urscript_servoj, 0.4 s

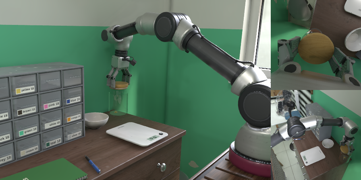R joints 8 55 47 1 72 -8, 1017 -251 163, 10 0 -100, 0 100 0, 97. Camera 57 762 460, 62 -75 -23, -76 -65 2
servoj([0.1379, 0.9683, 0.8286, 0.0183, 1.2487, -0.1437])
rq_move(35)

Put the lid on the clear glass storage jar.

servoj([0.1497, 1.0178, 0.7709, 0.0171, 1.2504, -0.1545])
rq_move(73)
